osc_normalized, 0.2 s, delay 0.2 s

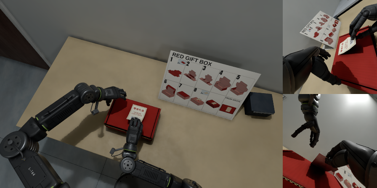R 450 131 131, 85 7 -52, 52 -8 85, 0, tips 13 35 104, 18 43 105, 3 44 105, -10 44 101, -23 40 92. L 524 232 144, 4 -8 -100, -56 82 -8, 72, tips 12 3 105, 18 -81 106, 4 -82 105, -11 -82 102, -23 -82 89. Base. Camera 220 43 1027, 38 8 -92, 21 -98 0

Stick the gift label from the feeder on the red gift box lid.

[-0.006, -0.005, -0.024, 0.000, 0.000, 0.000, 1.00, 0.000, 0.000, 0.000, 0.000, 0.000, 0.000, 0.000, 0.000, 0.000, 0.000, 0.000, 0.000, 0.000, 0.000, 0.000, 0.000, 0.000, 0.000, 0.000, 0.000, 0.000, -0.79, 0.000, 0.000, 0.000, 0.000, 0.000, 0.000, 0.000, 0.000, 0.000, 0.000, 0.000, 0.000, 0.000, 0.000, 0.000, 0.000, 0.000, 0.000]
